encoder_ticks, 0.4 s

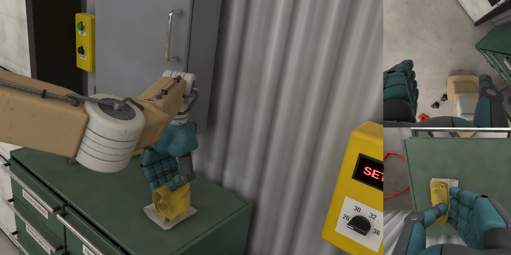R joints 6 72 71 71 -90 -61, 390 -699 93, 0 0 -100, 71 71 0, 1, tips 0 -12 176, 43 15 183, 14 15 183, -14 15 183, -43 15 183. L joints 49 11 45 13 -92 95, 655 242 -13, 0 0 -100, 0 -100 0, 156, tips 0 97 180, 43 -93 183, 14 -93 183, -14 -93 183, -43 -93 183. Torso joints 680. Camera -474 -667 634, 91 -8 -40, -4 -99 9
2121,2868,2860,2856,1028,1357,1,0,-12,176,43,15,183,14,15,183,-14,15,183,-43,15,183,2604,2177,2557,2200,1001,3131,156,0,97,180,43,-93,183,14,-93,183,-14,-93,183,-43,-93,183,680

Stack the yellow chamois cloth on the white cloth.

2151,2807,2838,2789,1026,1353,0,0,0,171,43,8,180,14,8,180,-14,8,180,-43,8,180,2604,2176,2556,2199,1001,3131,156,0,97,180,43,-93,183,14,-93,183,-14,-93,183,-43,-93,183,680
